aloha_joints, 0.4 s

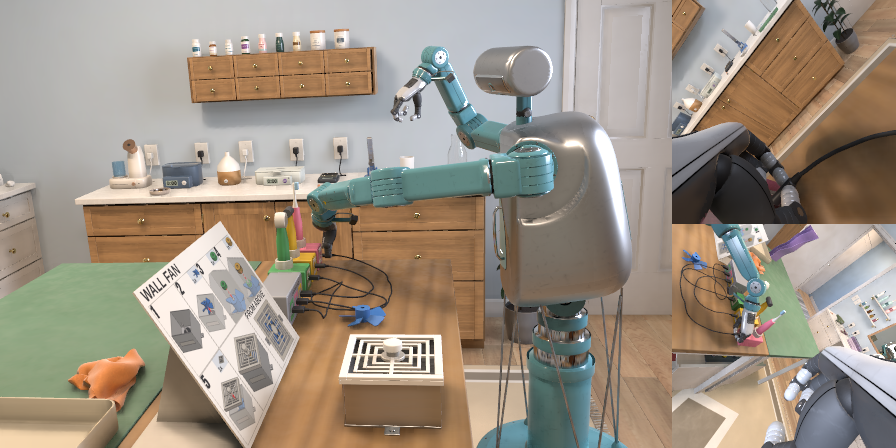R joints 94 60 -23 101 93 -112 -9, 459 -360 372, 12 -12 -99, 71 71 0, 16, tips 17 25 107, 17 69 108, 6 44 74. L joints 97 6 -103 50 117 -44 -48, 639 -19 27, 12 3 -99, -20 98 1, 0, tips 21 -35 106, 19 -54 108, 7 -45 63. Torso joints 221. Base. Camera 116 1694 580, 27 -93 -25, -96 -26 -5
[1.693, 0.111, -1.804, 0.875, 2.042, -0.768, -0.843, 0.00, 0.021, -0.035, 0.106, 0.019, -0.054, 0.108, 0.007, -0.045, 0.063, 1.647, 1.044, -0.406, 1.755, 1.617, -1.957, -0.164, 0.17, 0.017, 0.025, 0.107, 0.017, 0.069, 0.108, 0.006, 0.044, 0.074, 0.221, 0.000, 0.000, 0.000]

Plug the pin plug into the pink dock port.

[1.678, 0.087, -1.778, 0.792, 2.056, -0.797, -0.898, 0.00, 0.021, -0.052, 0.097, 0.023, -0.038, 0.096, 0.007, -0.045, 0.063, 1.648, 1.041, -0.410, 1.751, 1.613, -1.956, -0.167, 0.17, 0.017, 0.025, 0.107, 0.017, 0.069, 0.108, 0.006, 0.044, 0.074, 0.221, 0.000, 0.000, 0.000]
